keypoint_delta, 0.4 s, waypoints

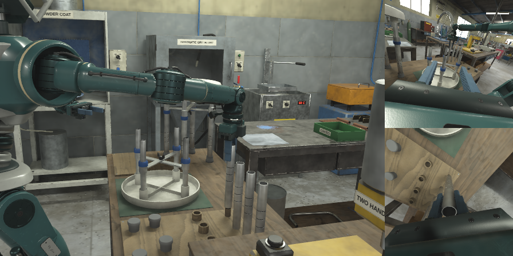R 139 382 1116, 0 100 0, 50 0 87, 27. L -420 315 1483, 87 0 -50, -50 0 -87, 56. Base. Camera 607, 1 25 97, 100 -2 0

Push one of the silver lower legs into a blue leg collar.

R498340503513500523487500477 L500500500
